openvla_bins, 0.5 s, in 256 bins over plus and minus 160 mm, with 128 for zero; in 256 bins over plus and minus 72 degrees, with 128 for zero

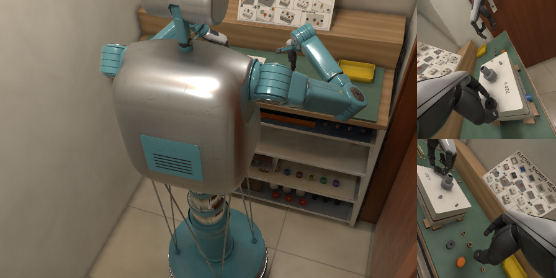R 325 -296 1567, 11 66 75, -1 -75 66, 25, tips 15 19 124, 16 75 126, 6 44 74. L 50 -350 1710, 11 66 74, -99 15 2, 19, tips 15 -23 124, 16 -71 125, 6 -43 74. Base. Camera 1984, -10 -66 -74

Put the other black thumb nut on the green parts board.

128 128 128 128 128 128 66 128 128 128 128 128 128 128 128 128 128 128 128 128 128 128 31 128 124 128 128 135 128 128 128 128 128 128 128
